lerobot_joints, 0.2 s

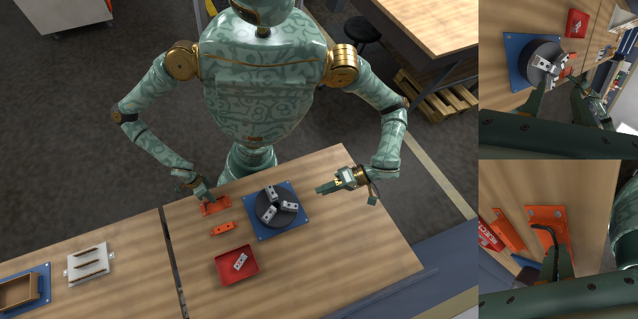R joints 27 56 -71 112 55 -39 -53, 345 -166 26, 29 51 -81, -78 -36 -51, 4. L joints -5 56 1 123 118 -80 -119, 352 240 224, 20 -74 -64, 17 -62 77, 42. Torso joints 431. Base. Camera 649 -25 1029, -45 -4 -89, -6 100 -1
{"right_j1.pos": 27.3, "right_j2.pos": 56.0, "right_j3.pos": -70.6, "right_j4.pos": 111.8, "right_j5.pos": 55.1, "right_j6.pos": -39.0, "right_j7.pos": -53.4, "right_grip.pos": 4, "left_j1.pos": -5.0, "left_j2.pos": 56.3, "left_j3.pos": 1.5, "left_j4.pos": 123.2, "left_j5.pos": 118.3, "left_j6.pos": -80.4, "left_j7.pos": -118.6, "left_grip.pos": 38, "t1.pos": 430.8, "forward.pos": 0.0, "left.pos": 0.0, "turn_left.pos": 0.0}

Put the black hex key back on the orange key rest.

{"right_j1.pos": 27.2, "right_j2.pos": 55.9, "right_j3.pos": -70.6, "right_j4.pos": 111.6, "right_j5.pos": 54.8, "right_j6.pos": -38.9, "right_j7.pos": -53.4, "right_grip.pos": 0, "left_j1.pos": -5.0, "left_j2.pos": 56.3, "left_j3.pos": 1.5, "left_j4.pos": 123.2, "left_j5.pos": 118.3, "left_j6.pos": -80.4, "left_j7.pos": -118.6, "left_grip.pos": 38, "t1.pos": 430.8, "forward.pos": 0.0, "left.pos": 0.1, "turn_left.pos": 0.0}
